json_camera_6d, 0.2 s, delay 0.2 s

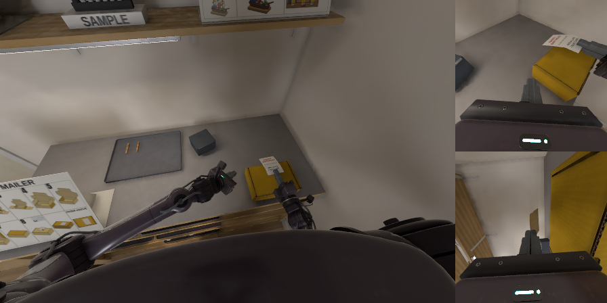R 217 95 685, -23 -76 61, 1 62 78, 0. L 26 101 685, 53 -14 84, 73 57 -37, 0. Base. Head -9 54. Camera 1551, 0 -58 -81
{"right": {"position": [0.217, 0.095, 0.685], "rotation": [0.973, -0.189, 0.134, 0.013, 0.621, 0.784], "gripper": 0.000}, "left": {"position": [0.026, 0.101, 0.685], "rotation": [0.423, -0.810, -0.406, 0.734, 0.569, -0.370], "gripper": 0.000}, "base": [0.000, 0.000, 0.000], "head": [-0.150, 0.950]}

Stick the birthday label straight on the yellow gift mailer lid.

{"right": {"position": [0.236, 0.111, 0.682], "rotation": [0.977, -0.173, 0.124, 0.011, 0.622, 0.783], "gripper": 0.000}, "left": {"position": [0.080, 0.079, 0.698], "rotation": [0.490, -0.779, -0.391, 0.656, 0.625, -0.424], "gripper": 0.000}, "base": [0.000, 0.000, 0.000], "head": [-0.151, 0.950]}
